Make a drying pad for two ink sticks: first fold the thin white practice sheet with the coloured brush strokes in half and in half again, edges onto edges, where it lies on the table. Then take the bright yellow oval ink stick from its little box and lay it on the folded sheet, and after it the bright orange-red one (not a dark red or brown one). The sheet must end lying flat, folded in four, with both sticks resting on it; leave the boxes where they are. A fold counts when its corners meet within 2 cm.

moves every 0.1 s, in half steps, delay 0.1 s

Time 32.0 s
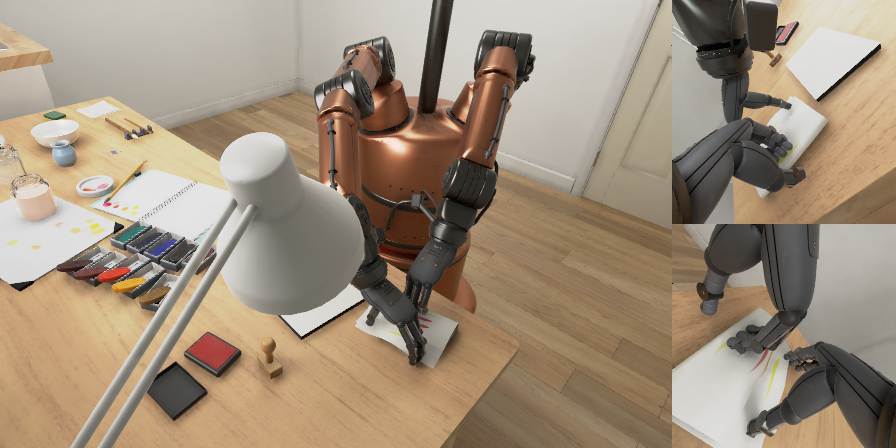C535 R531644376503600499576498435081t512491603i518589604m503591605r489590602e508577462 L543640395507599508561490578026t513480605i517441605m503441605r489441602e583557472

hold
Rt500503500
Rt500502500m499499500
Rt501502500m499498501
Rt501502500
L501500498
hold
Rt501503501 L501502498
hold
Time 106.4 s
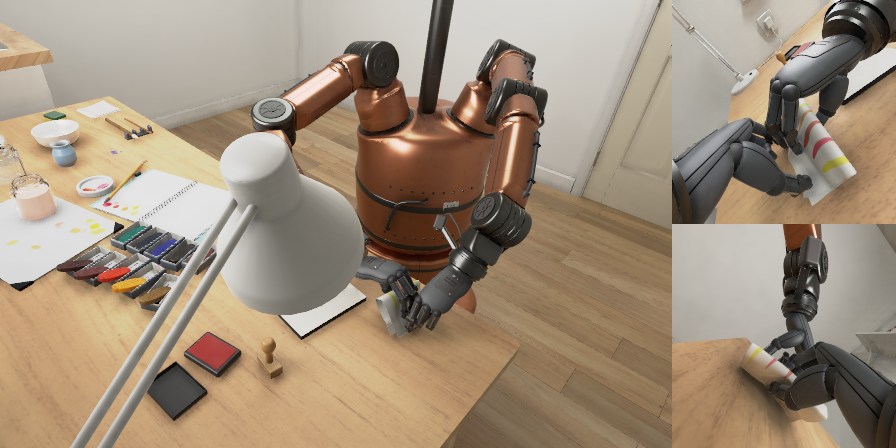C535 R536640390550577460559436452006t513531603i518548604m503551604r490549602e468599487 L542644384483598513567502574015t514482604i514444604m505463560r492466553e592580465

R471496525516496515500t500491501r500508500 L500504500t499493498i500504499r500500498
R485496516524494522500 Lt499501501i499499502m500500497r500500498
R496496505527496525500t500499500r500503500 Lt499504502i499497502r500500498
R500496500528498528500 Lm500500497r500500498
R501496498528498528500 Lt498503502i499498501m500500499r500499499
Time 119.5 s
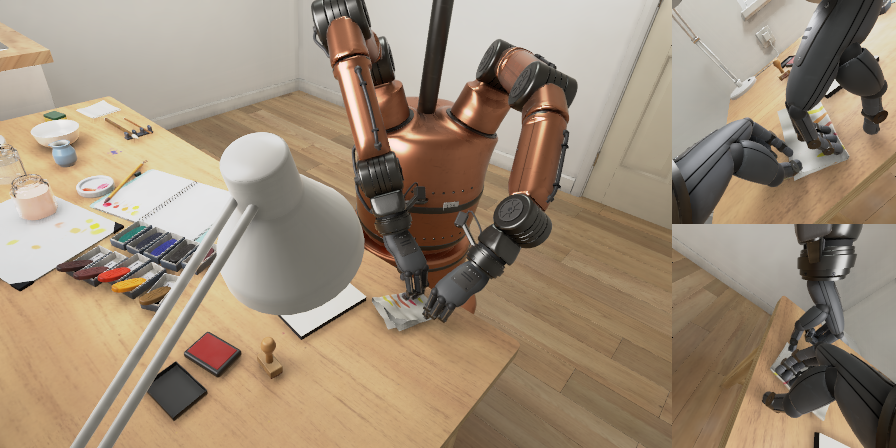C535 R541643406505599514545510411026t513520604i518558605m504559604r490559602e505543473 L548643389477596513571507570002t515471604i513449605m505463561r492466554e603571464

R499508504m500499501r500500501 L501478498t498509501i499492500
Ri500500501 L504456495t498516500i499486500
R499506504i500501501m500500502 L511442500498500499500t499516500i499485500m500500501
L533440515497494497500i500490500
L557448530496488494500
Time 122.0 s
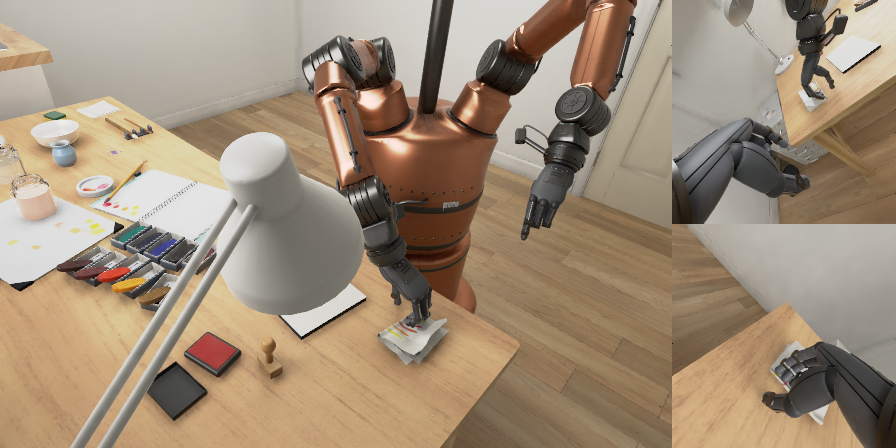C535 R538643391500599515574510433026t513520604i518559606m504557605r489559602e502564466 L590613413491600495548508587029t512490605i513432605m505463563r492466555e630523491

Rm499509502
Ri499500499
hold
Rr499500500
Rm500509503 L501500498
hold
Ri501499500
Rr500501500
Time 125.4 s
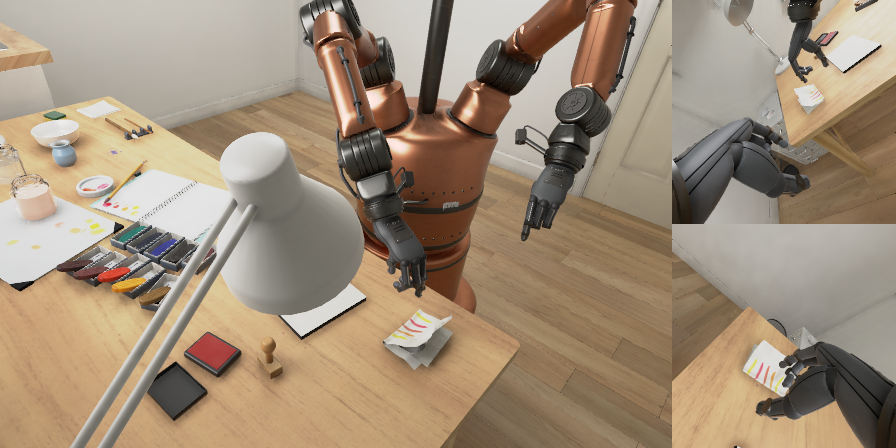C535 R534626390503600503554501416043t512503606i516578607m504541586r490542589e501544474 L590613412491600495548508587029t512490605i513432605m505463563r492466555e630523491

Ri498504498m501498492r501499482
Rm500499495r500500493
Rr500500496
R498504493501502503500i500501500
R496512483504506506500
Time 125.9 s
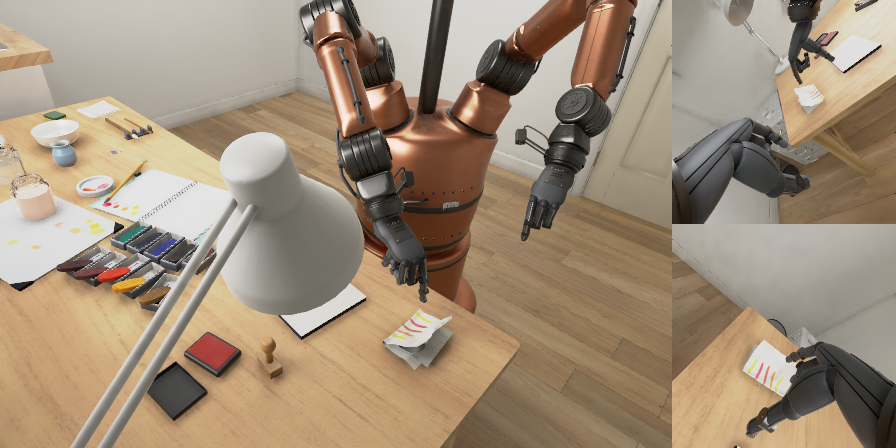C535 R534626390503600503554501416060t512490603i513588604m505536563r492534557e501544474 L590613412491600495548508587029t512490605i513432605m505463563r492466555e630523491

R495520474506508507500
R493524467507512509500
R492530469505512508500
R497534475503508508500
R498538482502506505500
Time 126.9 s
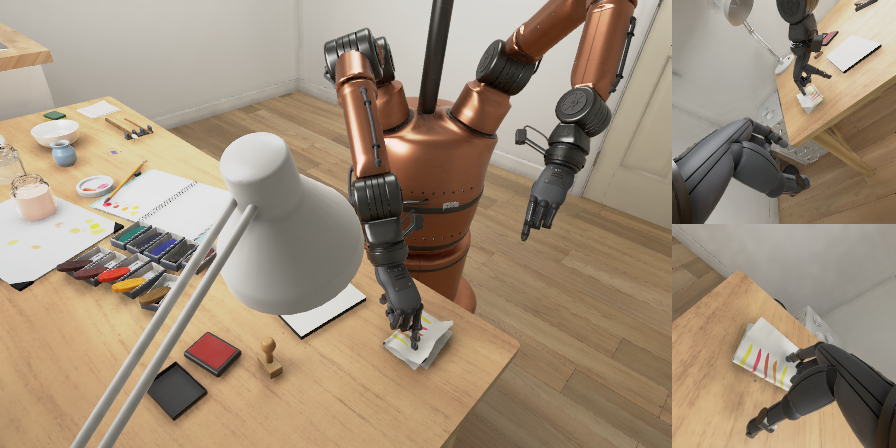C535 R533642380495599509544511411060t512490603i513589604m505536563r492533555e512560465 L590613412491600495548508587029t512490605i513432605m505463563r492466555e630523491

R500500500
hold
hold
R499488502t500511501i500489501
R497474503
R496458505499498502500t500514501i500487501
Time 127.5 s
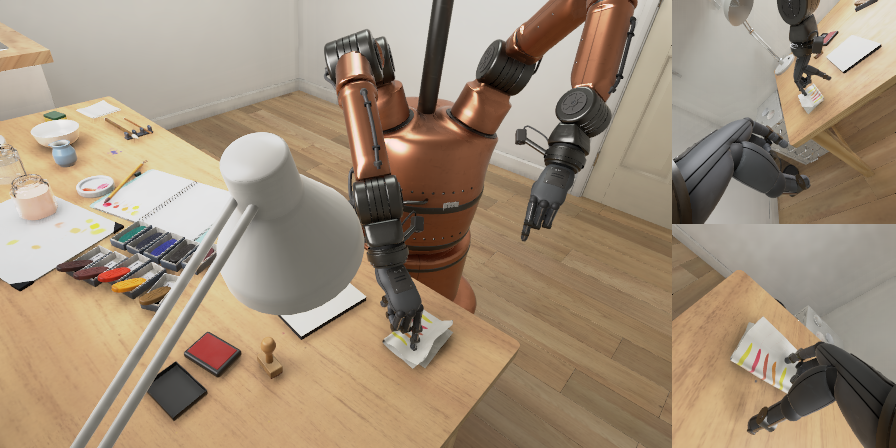C535 R533641380495599509544511411051t513496604i513582605m505536563r492533555e512559465 L590613412491600495548508587029t512490605i513432605m505463563r492466555e630523491

R497448503498496506500t500511500i500487500
R499448491492490514500t500511500i500487500
R502458477488484519500t500503500i500497500
R501478464487482523500t500506500i500497500m500500499r500500499
R495498456487480523500t500502500i500497500r500501500
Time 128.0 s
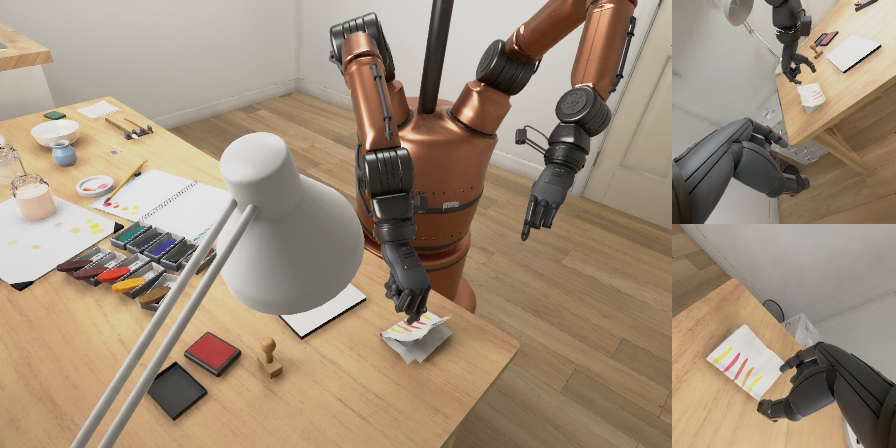C535 R532629377483599502551510414030t513510605i513568605m505536563r492533555e514553467 L590613413491600495548508587029t512490605i513432605m505463563r492466555e630523491

R493504450487480523500t500503500
R493506450485480522500t500499500i500499500r500500501
R496520460488484519500t500504499i500495499r500499500
R496534471491490512500t500503500i500499500
R496536481t500504500i500496500r500500499
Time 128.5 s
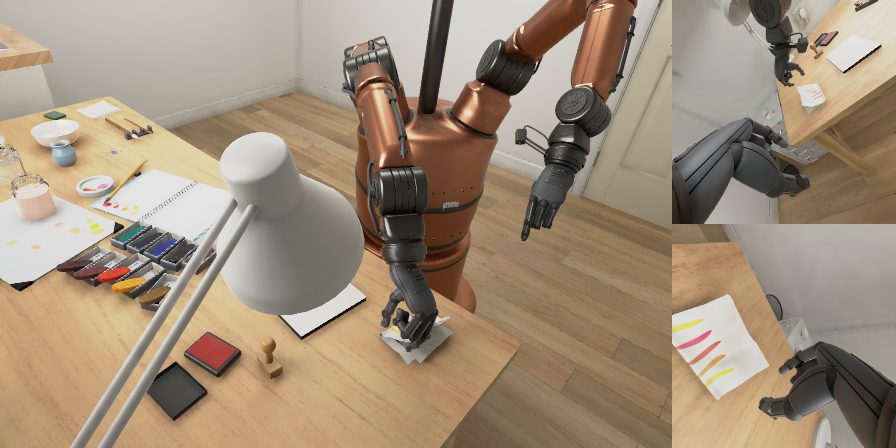C535 R530633364465592486563512423022t513514604i513562605m505536562r492533555e521569462 L590613412491600495548508587029t512490605i513432605m505463563r492466555e630523491

R497528492t500501500i500501500r500501500
R499516497499500502500i500501500
Rr500500501
R502500501500500500500
hold
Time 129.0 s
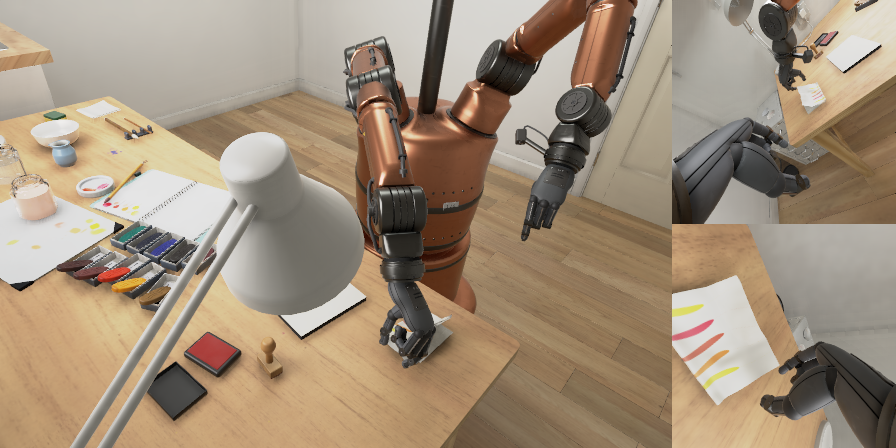C535 R530637363464592485563512423021t513516604i513563605m505536562r492534556e522574461 L590613412491600495548508587029t512490605i513432605m505463563r492466555e630523491

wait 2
R499506508
R497512518500502500500
R496514522500504500500
R500514523
R506510524500502500500
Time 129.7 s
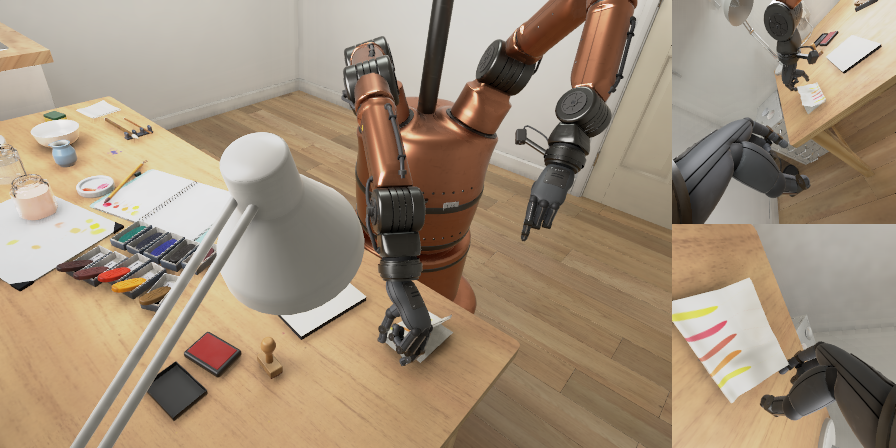C535 R529640366464592486562512422021t513515604i513563605m505536562r492534556e520567462 L590613413491600495548508587029t512490605i513432605m505463563r492466555e630523491

R513506522
R513506516
R509508510
R504508506
R501502503
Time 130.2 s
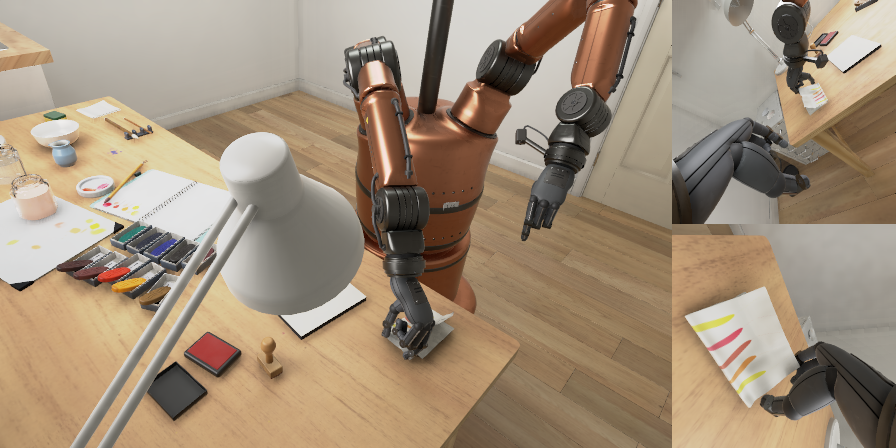C535 R532642370464592486561512422021t513516604i513563605m505536562r492534556e521563463 L590613412491600495548508587029t512490605i513432605m505463563r492466555e630523491

hold
hold
R500492500504500501500
R501486503505498504500
R504488506505498504500
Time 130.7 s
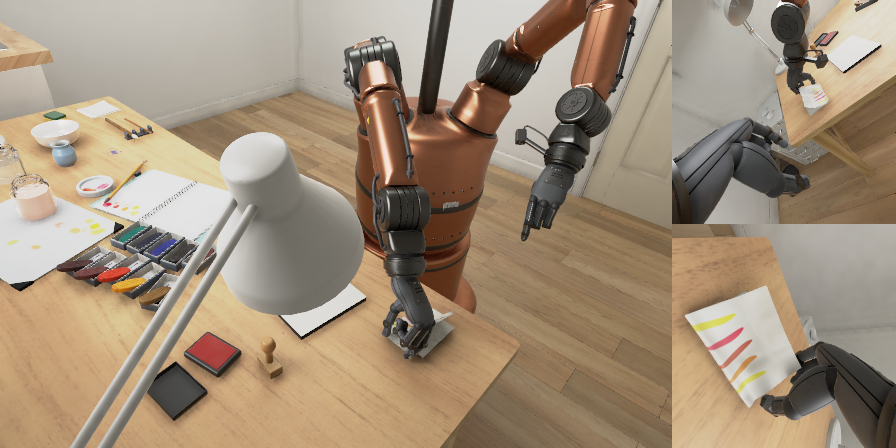C535 R532642371463592488561514422021t513515604i513563605m505536562r492534556e521563463 L590613412491600495548508587029t512490605i513432605m505463563r492466555e630523491

R505492508505500504500
R507496511
R509500510
R506504507498500499500
R503508503497500497500
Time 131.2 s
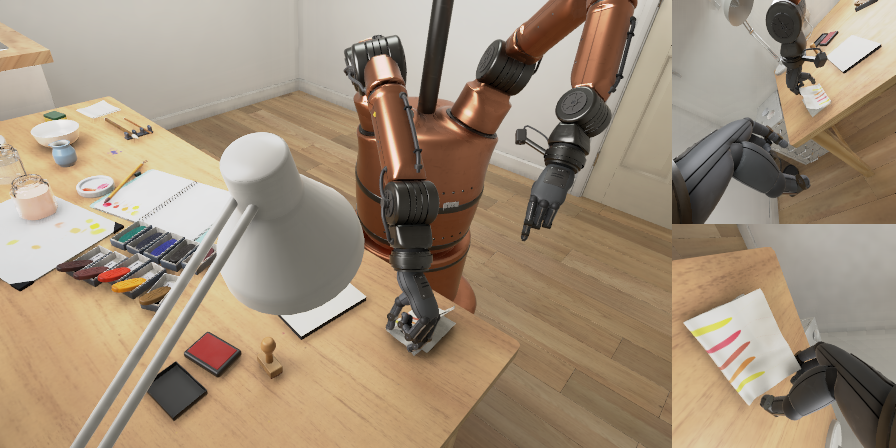C535 R534641373461591489561517423021t513515604i513563605m505536562r492534556e523560463 L590613413491600495548508587029t512490605i513432605m505463563r492466555e630523491

R500508500497500497500
R499508502497500497500
hold
R500500500
hold
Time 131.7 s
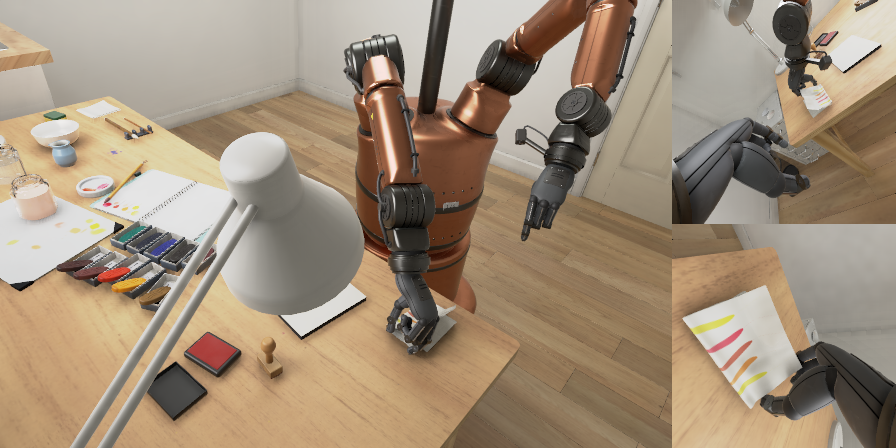C535 R534642373463592487561514422021t513515604i513563605m505536562r492534556e522560464 L590613413491600495548508587029t512490605i513432605m505463563r492466555e630523491

hold
hold
R498492495499496502500
R496482488499494502500
R499472485501496498500
R506464485502498494500
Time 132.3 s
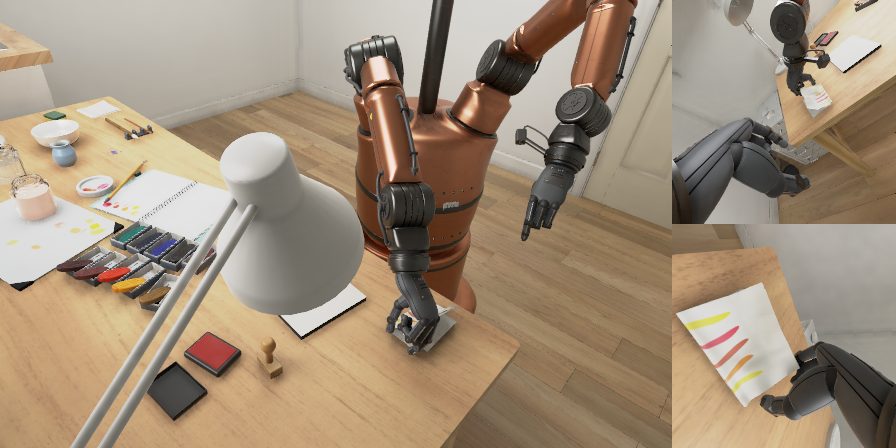C535 R533640371463592486563514424021t513515604i513563605m505536562r492534556e521561463 L590613412491600495548508587029t512490605i513432605m505463563r492466555e630523491

R514462490505500493500
R517468500507502492500
R517484513508502490500
R511502521508502490500
R501516520
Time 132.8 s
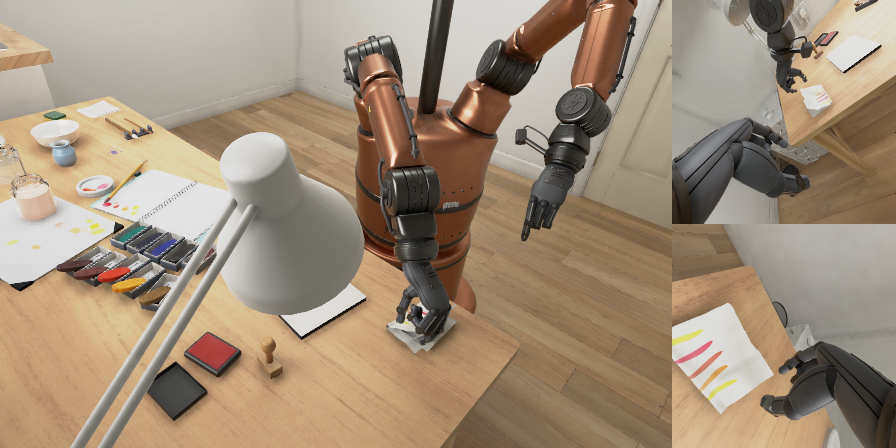C535 R537633372470595492564514424021t513515604i513563605m505536562r492534556e520560464 L590613412491600495548508587029t512490605i513432605m505463563r492466555e630523491

R495520513
R495512507
hold
R499498502
hold
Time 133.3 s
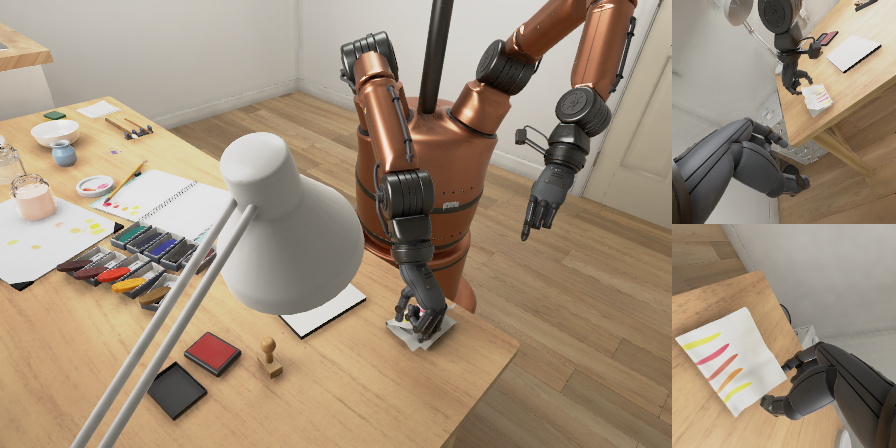C535 R537637374471595493564514424021t513515604i513563605m505536562r492534556e519560464 L590613412491600495548508587029t512490605i513432605m505463563r492466555e630523491

hold
hold
R499504504501504498500
R497510507501508498500
R494514511501506498500
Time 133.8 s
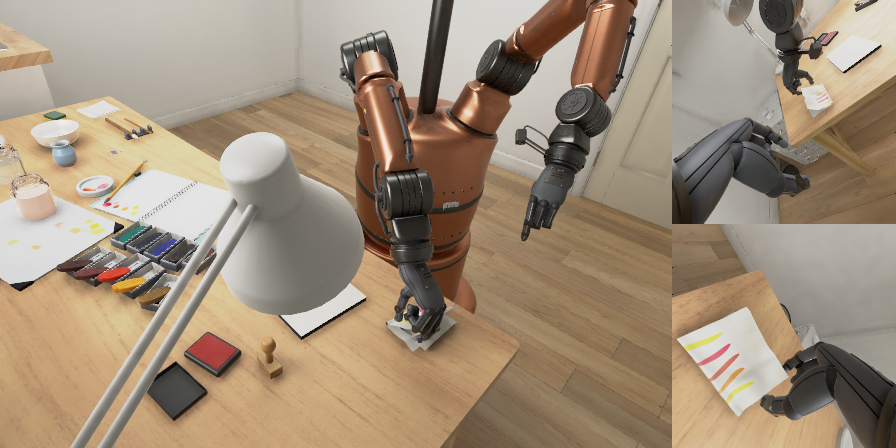C535 R536637375472596494562514423021t513515604i513563605m505536562r492534556e519559464 L590613412491600495548508587029t512490605i513432605m505463563r492466555e630523491

R493514512
R493516508
R496516505
R499514502
R499512502
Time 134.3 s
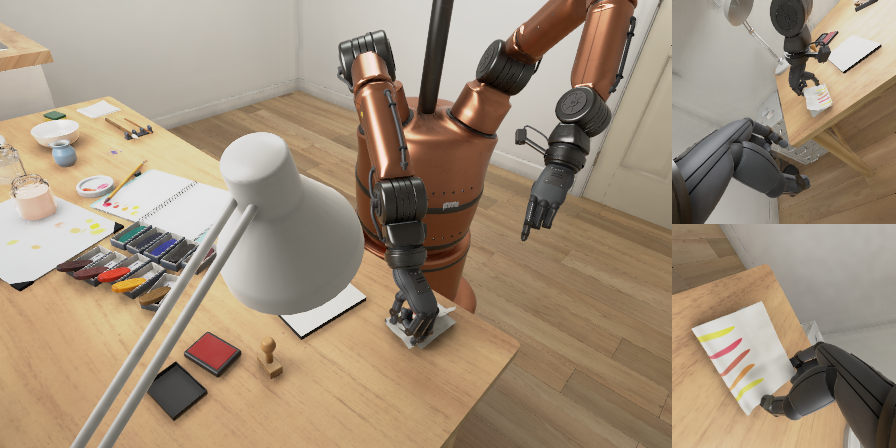C535 R535642377472596495561513422021t513515604i513563605m505536562r492534556e518560464 L590613412491600495548508587029t512490605i513432605m505463563r492466555e630523491

R500510500
R500508500
hold
R499506502502502501500
Ri500502501
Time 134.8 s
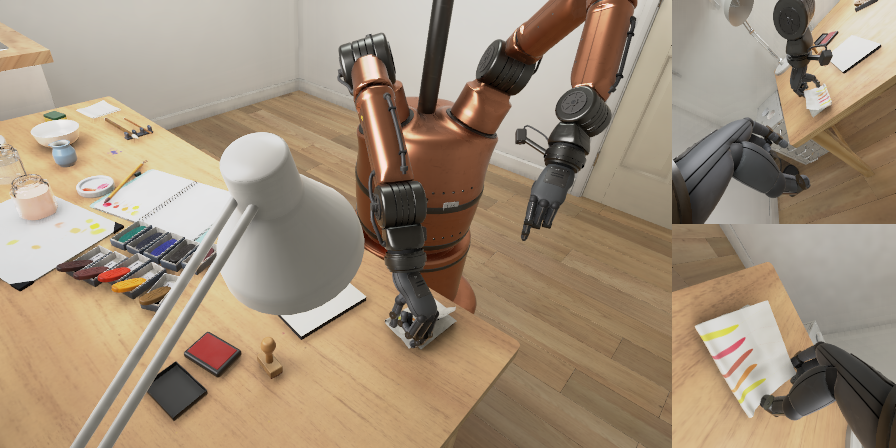C535 R535643376472596494561513422021t513515604i513562605m505536562r492534556e518560464 L590613413491600495548508587029t512490605i513432605m505463563r492466555e630523491

hold
Ri500503501
R499500502
R499496502i499504500
R499496502
hold
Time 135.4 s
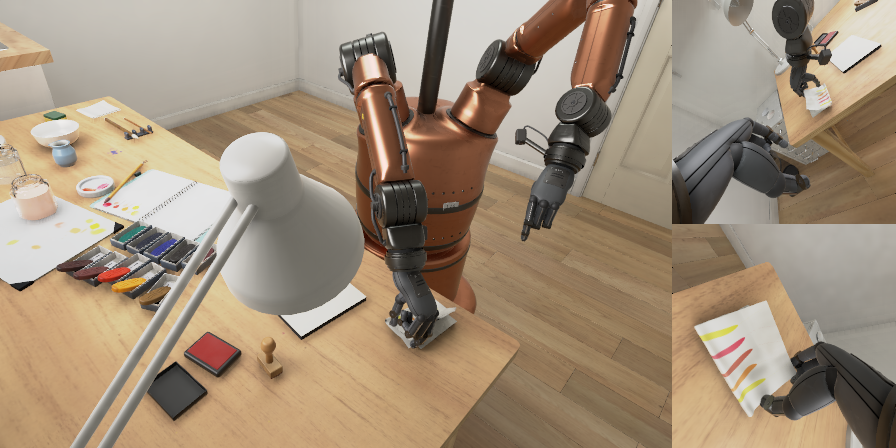C535 R535643377472596495560514422023t513515604i512565606m505536562r492534556e518560464 L590613412491600495548508587029t512490605i513432605m505463563r492466555e630523491

R500496500i500499500
hold
Ri501498500
Ri502495500
hold
Ri502496500
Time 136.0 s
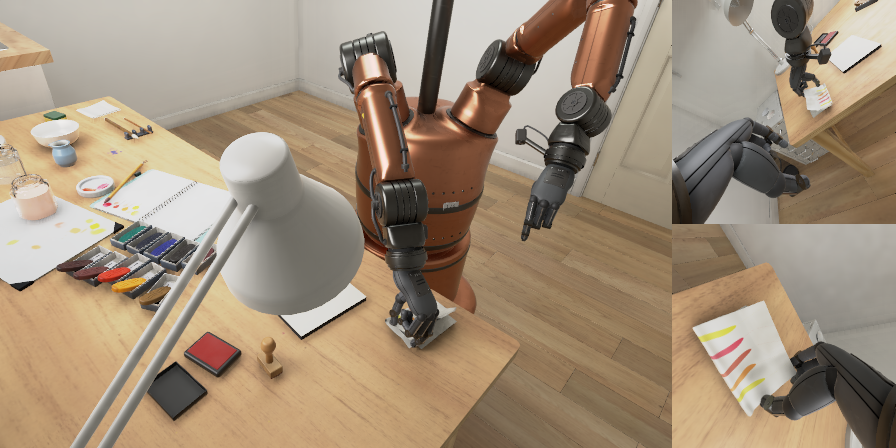C535 R535642377472596495560514422021t513515604i514562606m505536562r492534556e518560464 L590613412491600495548508587029t512490605i513432605m505463563r492466555e630523491

Ri502496500
Ri502496500
hold
Ri501499500
Ri501500500
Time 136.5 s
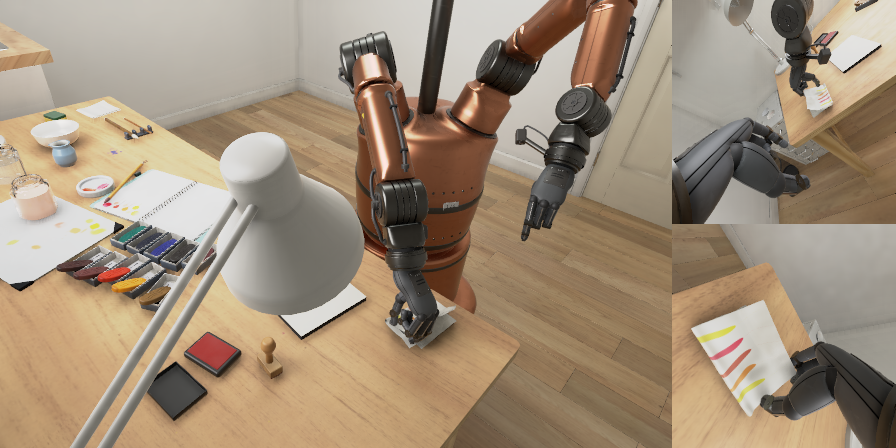C535 R535642377472596495560514422018t513515604i517557606m505536562r492534556e518560464 L590613412491600495548508587029t512490605i513432605m505463563r492466555e630523491

Ri501500500
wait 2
R500502500499498502500
R500504500
R499504502496500499500
R499504504495500496500
R497504503493500495500i501500500
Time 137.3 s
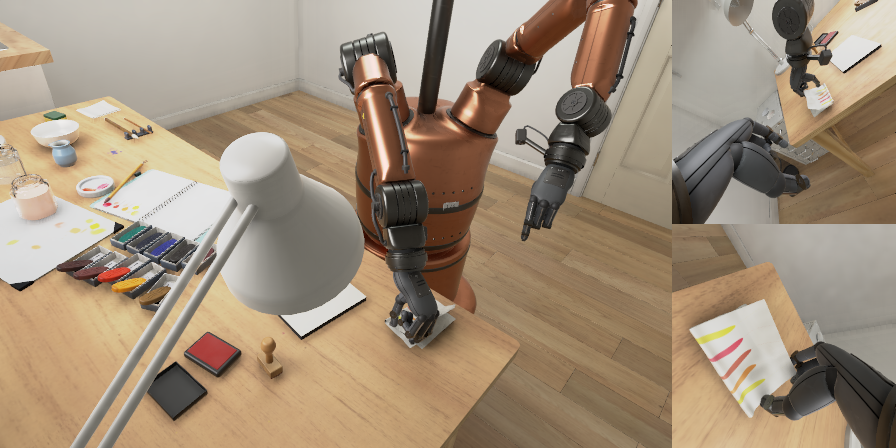C535 R535643377472596493561512422018t513515604i517557605m505536562r492534556e518559464 L590613412491600495548508587029t512490605i513432605m505463563r492466555e630523491

R499504502493500495500
R499504502
hold
Ri501501500
hold
Rt499495500i500501500
Rt499491500
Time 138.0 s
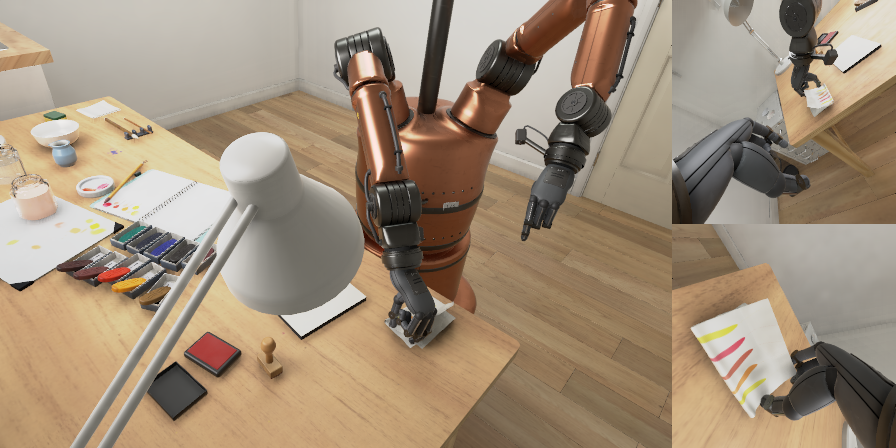C535 R535643377475596489561507421018t513515604i518557605m505536562r492534556e516558465 L590613413491600495548508587029t512490605i513432605m505463563r492466555e630523491

Ri499501500
Rt499494500
Rt500496500i499500500
Ri499499500
Ri500498500
Ri501498500
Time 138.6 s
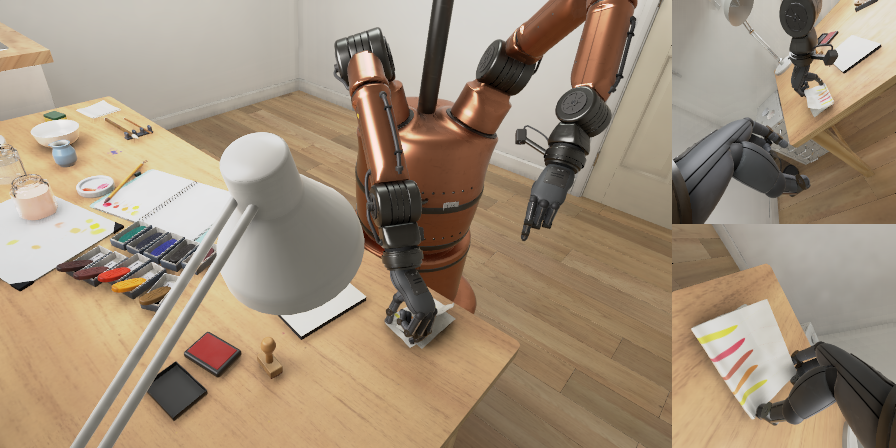C535 R535643377475596490561508421028t511505604i517555605m505536562r492534556e516558465 L590613413491600495548508587029t512490605i513432605m505463563r492466555e630523491

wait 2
Ri501499501
R499502502499500497500i501500501
R499504502495500496500i501502501
R499506504493500495500
R499506504493500495500i500502500
R499506502495500496500i499502500
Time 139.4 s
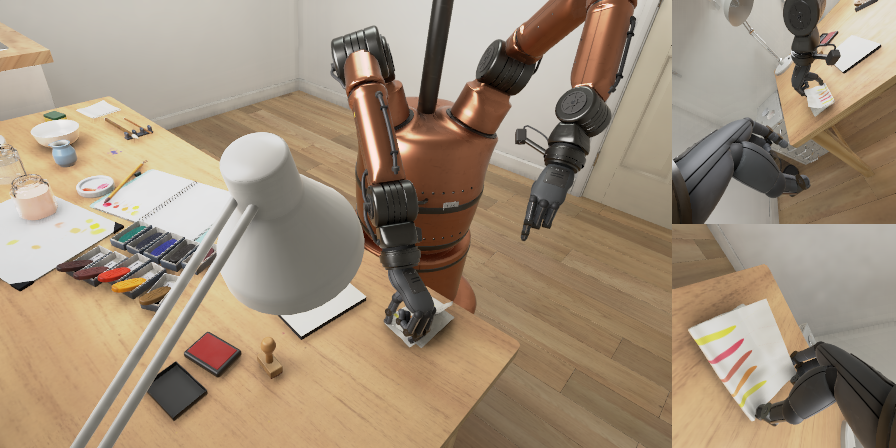C535 R535643377478596485561502421028t511505604i518555606m505536562r492534556e513557465 L590613413491600495548508587029t512490605i513432605m505463563r492466555e630523491

R499504502499500497500
Ri499502500
Ri499503500
Ri500503500
Rt499497500i501504500
R500502500t499501501
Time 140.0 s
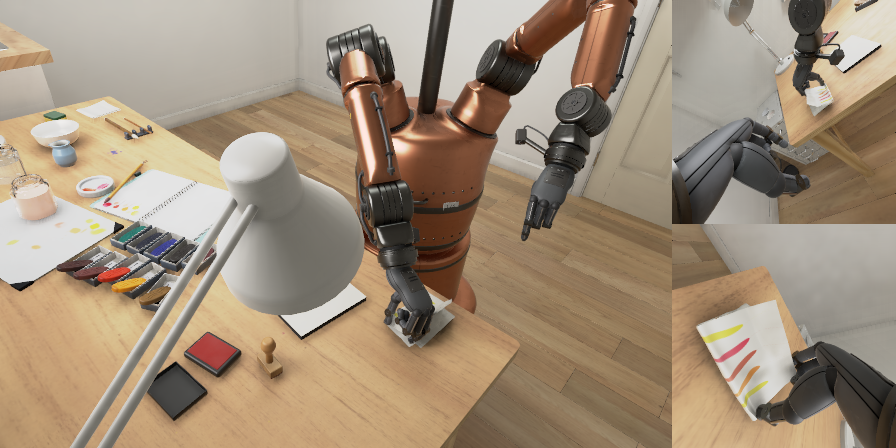C535 R535643377479597484561500421028t511505604i517556605m505536562r492534556e513557465 L590613413491600495548508587029t512490605i513432605m505463563r492466555e630523491

hold
Rt499500501i501500501
Rt499498500i501498500
Rt499496500
Rt500495500i501498500
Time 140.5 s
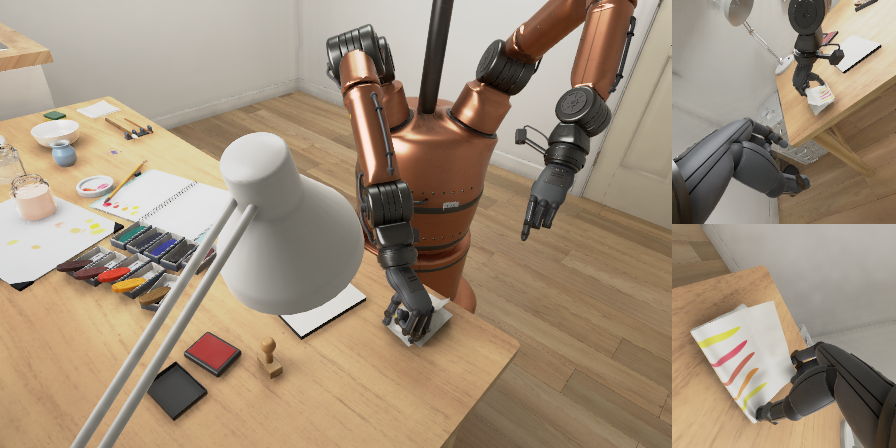C535 R535643377479596484561500421030t510503605i518556605m505536562r492534556e513557465 L590613413491600495548508587029t512490605i513432605m505463563r492466555e630523491

Rt500496500i500498500
Rt499495499i499498500
Rt499494498i499499500
hold
Ri499502501
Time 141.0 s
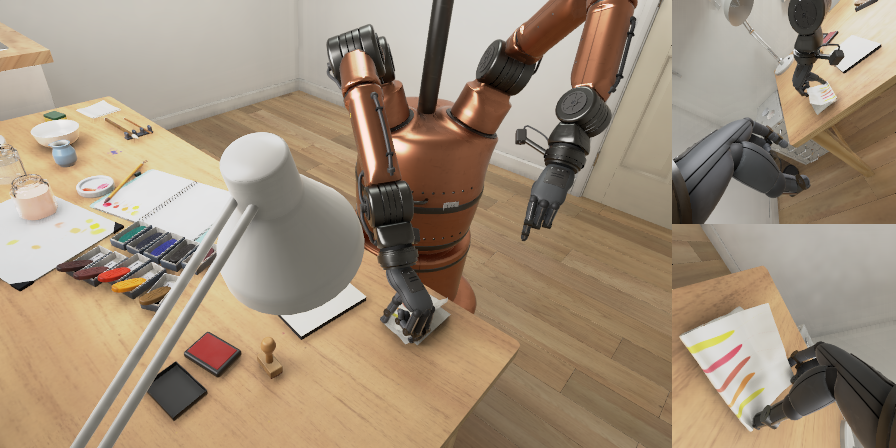C535 R535643377479597484561500421036t509497605i518554605m505536562r492534556e513557465 L590613413491600495548508587029t512490605i513432605m505463563r492466555e630523491

Rt500500501i499503501
Ri499504501
Rt500500501i501505501
Rt500499500
R500496500i502505501
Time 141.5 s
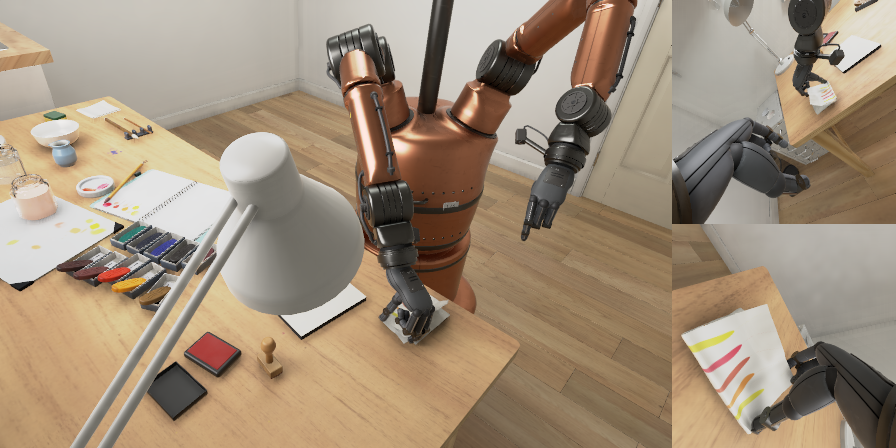C535 R535643377479597484561500421039t509494604i517555605m505536562r492534556e513557465 L590613413491600495548508587029t512490605i513432605m505463563r492466555e630523491

R501488498
R501480496
R503476497i500499500
R503484497i499497499
hold
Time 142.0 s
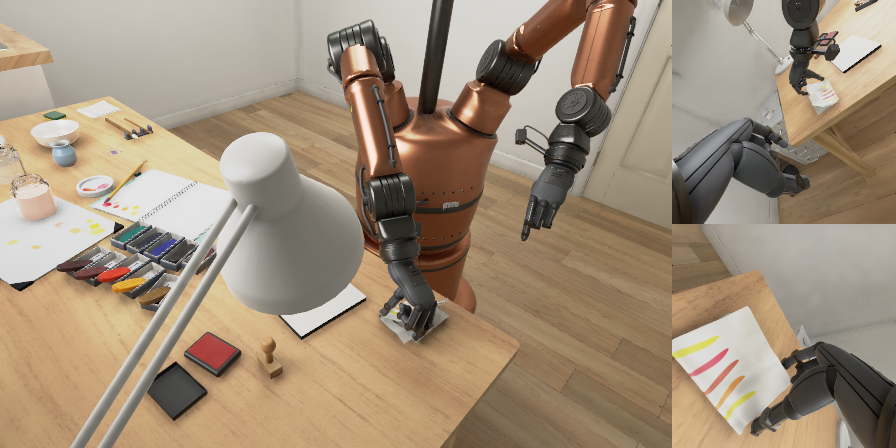C535 R535639376479596484561500421042t509493604i518558606m505536562r492534556e513555466 L590613413491600495548508587029t512490605i513432605m505463563r492466555e630523491

hold
hold
hold
R506494502506504502500t504509500i495507500
R509490504514508503500t504513500
R515486506519510505500t503511500
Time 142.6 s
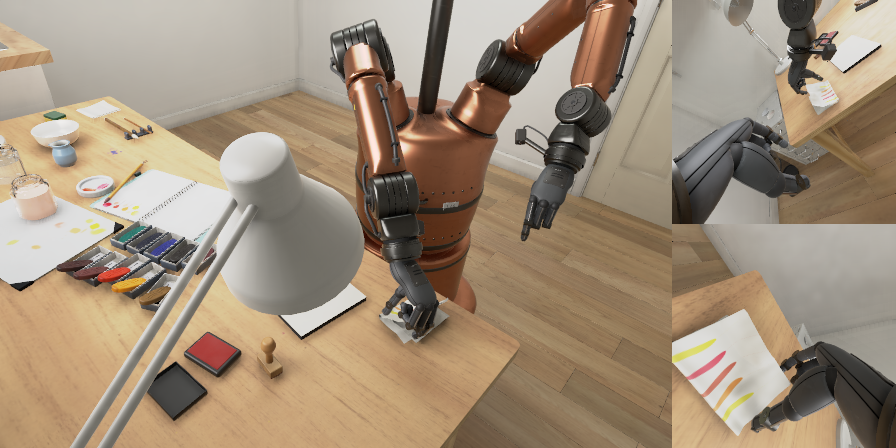C535 R536638377478597490559505419035t512501605i514562605m505536562r492534556e516555466 L590613412491600495548508587029t512490605i513432605m505463563r492466555e630523491

R513488505521512506500t501511500
R512492502519508507500t501502500i500499500
R509500504514504508500t500505500i500494499m500500499r500500499
R506500502509500505500t500505500i500500501m500500501
Ri500502500
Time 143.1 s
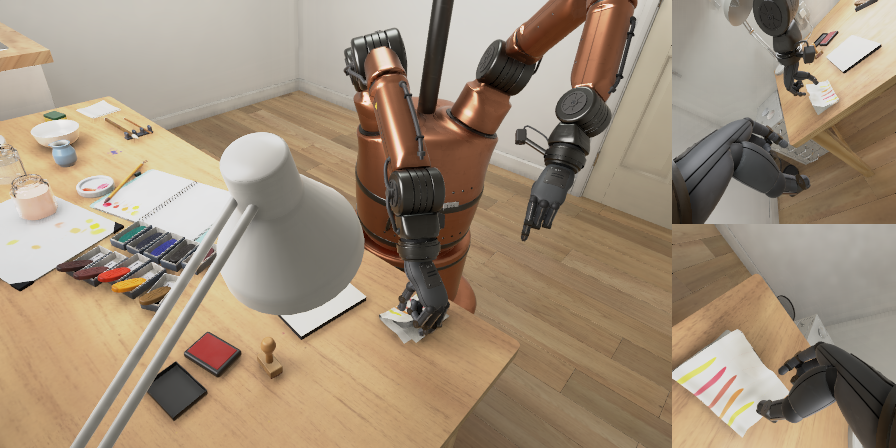C535 R539637378472596505553520418026t513509604i513561605m505536561r492534555e523558464 L590613412491600495548508587029t512490605i513432605m505463563r492466555e630523491

Rt500501500i500502500
Rt500503500i500501500
R500500500t500504500i500499500r500500501
R503502499503496499500i500496500m500500499r500501500
R503504499506492496500i500498500r500500501
R500508504508494495500t500504500i500496500r500500499
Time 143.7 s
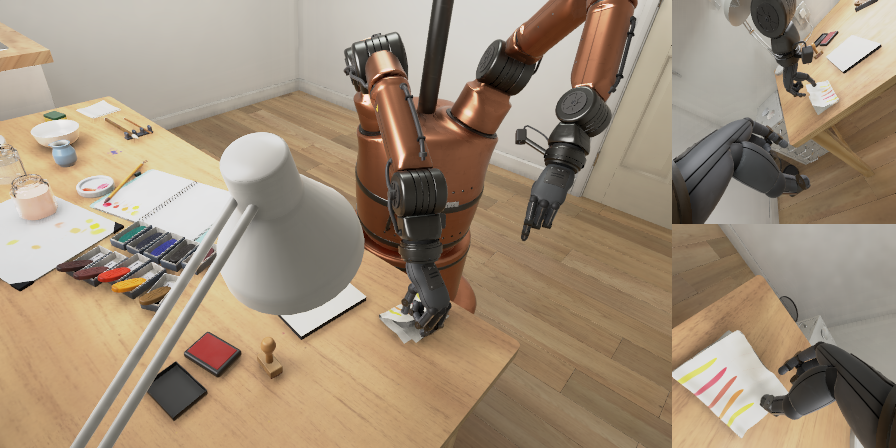C535 R539638378472596507556522420020t513516605i513561605m505536562r492534555e524559464 L590613413491600495548508587029t512490605i513432605m505463563r492466555e630523491

R496508509508498497500t500501500i500501500m500501501r500499500
R493508512505500498500
R492508514
R491508514
R491506514
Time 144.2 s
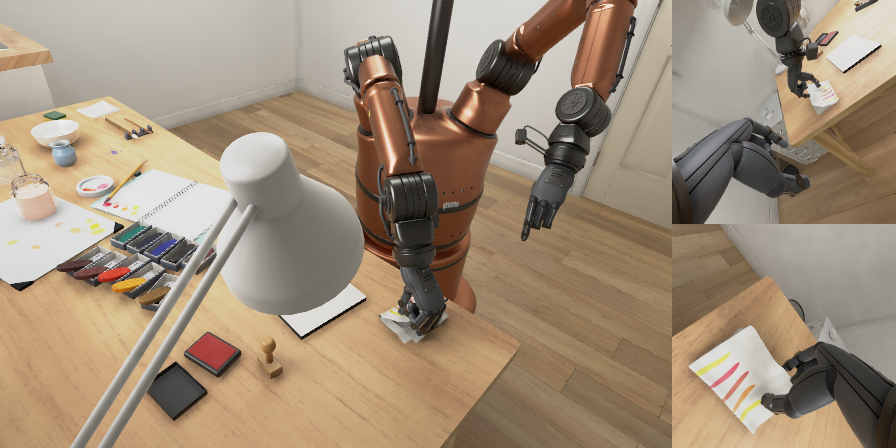C535 R538640381475596511558524422019t513517605i513562605m505537563r492533555e521561463 L590613412491600495548508587029t512490605i513432605m505463563r492466555e630523491

R491506514
R491504512
R493504508
R495504507
R497506503
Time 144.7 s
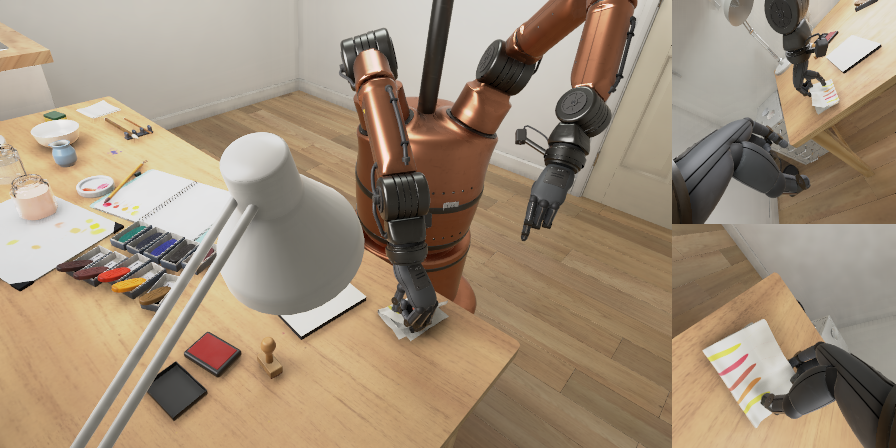C535 R536642384475596511558524422020t513517605i513562605m505537563r492533555e518558464 L590613412491600495548508587029t512490605i513432605m505463563r492466555e630523491

R497506501
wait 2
Ri499500500
hold
R499502502495500496500
R499500502486500491500
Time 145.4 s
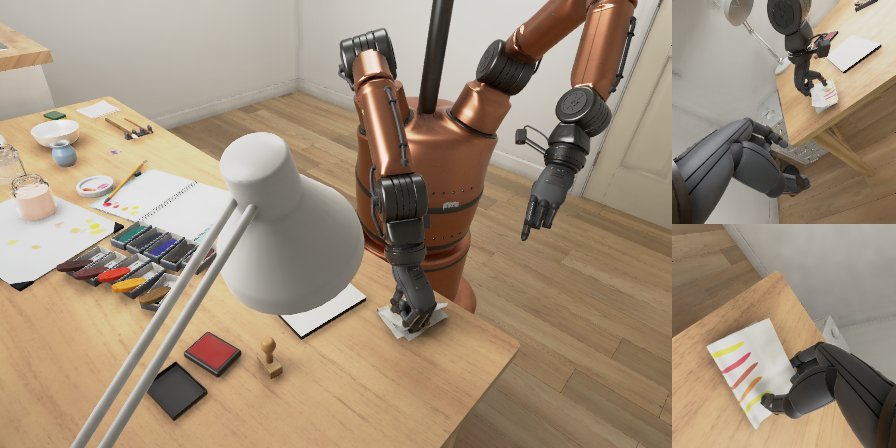C535 R536643384476597509558522421019t513517605i512561605m505537563r492533555e517558465 L590613412491600495548508587029t512490605i513432605m505463563r492466555e630523491

R497500503480500486500
R499502504479500483500
R499502504479500483500
R499502504479500483500
R499500504485500488500
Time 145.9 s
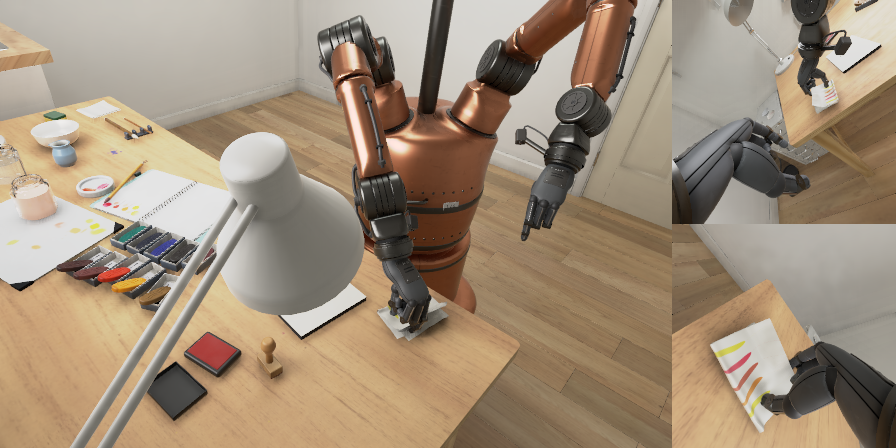C535 R536643384490599490559498420020t513517605i512562605m505537563r492533555e506554468 L590613413491600495548508587029t512490605i513432605m505463563r492466555e630523491

R497500501493500495500
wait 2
Rt499501500i500499500
Rt500505500i500495500
hold
Rt500505500i500495500
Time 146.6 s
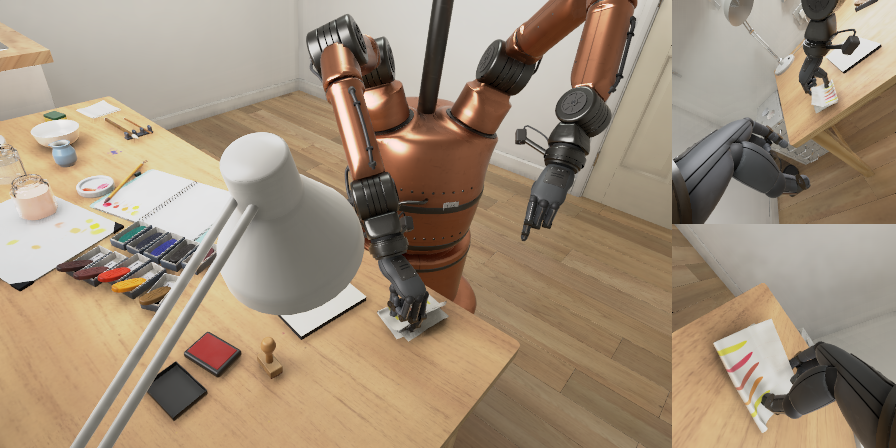C535 R535643384492599487559494420016t512519605i512560605m505537563r492533555e504555468 L590613413491600495548508587029t512490605i513432605m505463563r492466555e630523491

Rm500500499
Rt501507498i501493498m500500498r500501499
Rt501512497i502488497m500500497r500500497
Rm500500497
Rm500500497r500500498
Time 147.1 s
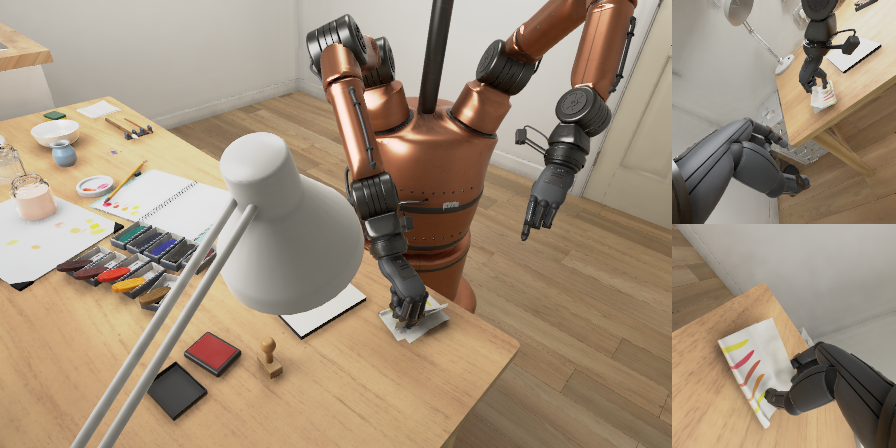C535 R535643384492599487559494420002t513529603i514550603m505537560r492534553e504555468 L590613412491600495548508587029t512490605i513432605m505463563r492466555e630523491

Rt500504499m500500497r500500498
Rt500500501i499501501r500500498
Rt500498501i499502501m500500497r500500498
Rt500497501i499503501r500501498
Rm500500499r500501499
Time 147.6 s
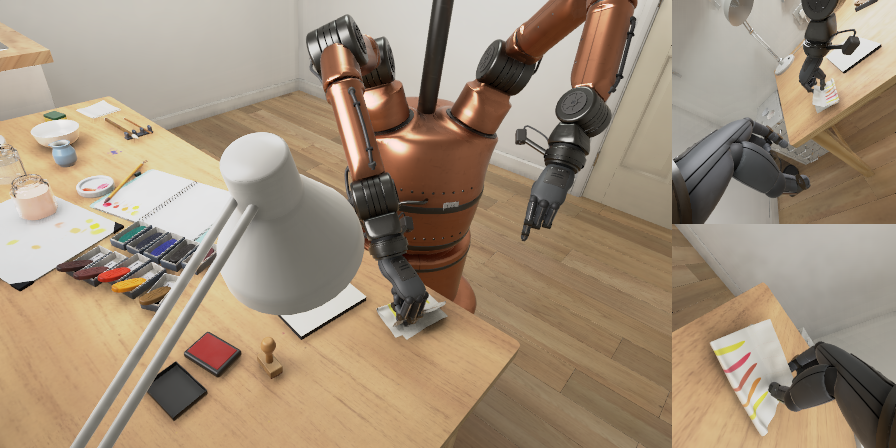C535 R535643384492599487559494420000t513532603i514548604m505537556r492534550e504555468 L590613412491600495548508587029t512490605i513432605m505463563r492466555e630523491

Rt500498501i500502501m500500502r500501501
Rt500497501i500502501m500500503r500500502
Rm500500503r500500502
Rm500500503r500500502
hold
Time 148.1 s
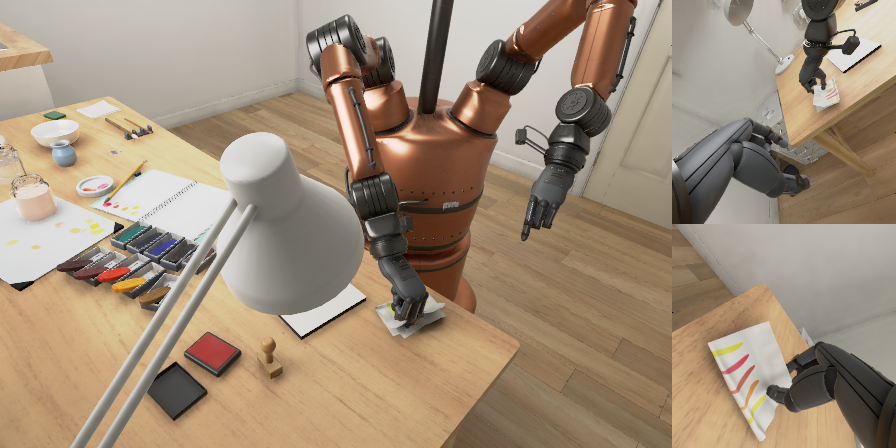C535 R535643384492599487559494420003t513529604i514551605m505537558r492535552e504555468 L590613412491600495548508587029t512490605i513432605m505463563r492466555e630523491

R500502500506500502500r500499502
R503502499512500507500m500500501
R503504499514500509500
R503506499512500509500i500501500m500500501
R500506500510500508500
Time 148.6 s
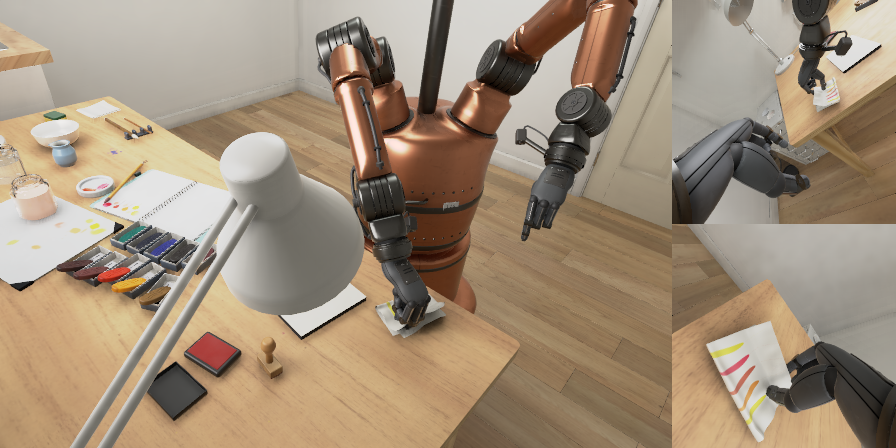C535 R536644384486599496559505420003t513528604i514551605m505537560r492534554e509555467 L590613413491600495548508587029t512490605i513432605m505463563r492466555e630523491

R500508500508500507500
R500510500507500505500
Ri499502501r500500501
Rt500499500i499502501
hold
Rm500500501
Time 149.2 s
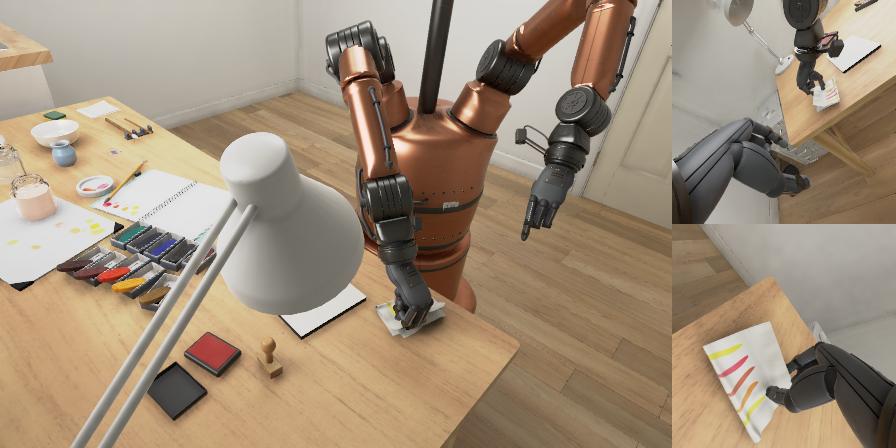C535 R536644384483599499559509420003t513527604i513550604m505537561r492534555e512556466 L590613413491600495548508587029t512490605i513432605m505463563r492466555e630523491

Rt499492501
Rt499490501i500501501
Rt499490501
Rt499490500
Rt499490500
Rt498490499
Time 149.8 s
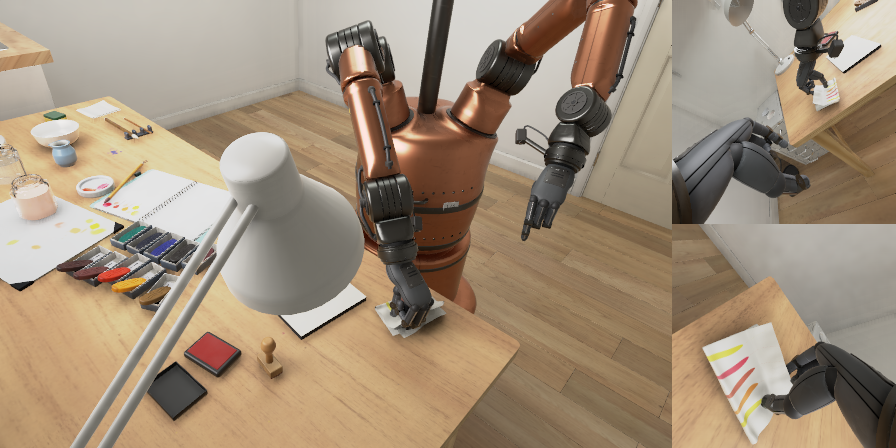C535 R536644383483599499559509420017t511513605i513549605m505537562r492534555e512556466 L590613413491600495548508587029t512490605i513432605m505463563r492466555e630523491

Rt499492499i500501500
hold
hold
Rt500498500
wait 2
Rt500498500
R496510505498500499500
